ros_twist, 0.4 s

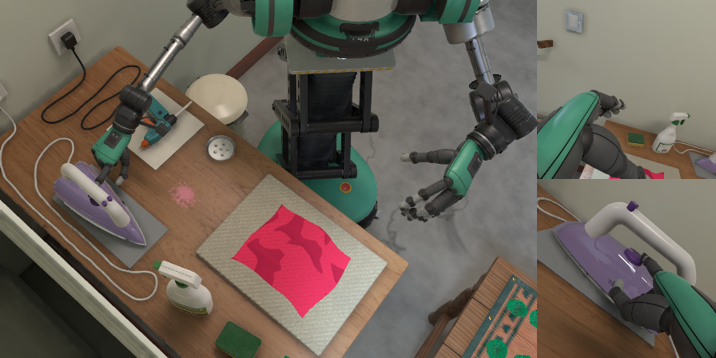R 242 -617 38, 19 -15 -97, 76 -61 24, 7, tips 50 73 99, 31 150 88, 6 40 64, -9 38 58, -21 38 54. L 501 10 435, -11 -80 -59, -95 26 -18, 96, tips 15 12 123, 21 -106 124, 4 -106 125, -13 -107 122, -28 -104 102. Camera 880 -322 1260, -44 8 -90, 9 99 5

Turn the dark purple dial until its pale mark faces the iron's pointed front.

right_twist: {linear: {x: -0.043, y: 0.042, z: 0.040}, angular: {x: 0.00, y: 0.00, z: 0.00}}
right_gripper: {position: 0.000}
right_thumb: {thumb_x: 0.000, thumb_y: 0.000, thumb_z: 0.000}
right_index: {index_x: -0.026, index_y: -0.012, index_z: 0.011}
right_middle: {middle_x: 0.000, middle_y: 0.000, middle_z: 0.000}
right_ring: {ring_x: 0.000, ring_y: 0.000, ring_z: 0.000}
right_little: {little_x: 0.000, little_y: 0.000, little_z: 0.000}
left_twist: {linear: {x: 0.000, y: 0.000, z: 0.000}, angular: {x: 0.00, y: 0.00, z: 0.00}}
left_gripper: {position: 0.096}
left_thumb: {thumb_x: 0.000, thumb_y: 0.000, thumb_z: 0.000}
left_index: {index_x: 0.000, index_y: 0.000, index_z: 0.000}
left_middle: {middle_x: 0.000, middle_y: 0.000, middle_z: 0.000}
left_ring: {ring_x: 0.000, ring_y: 0.000, ring_z: 0.000}
left_little: {little_x: 0.000, little_y: 0.000, little_z: 0.000}
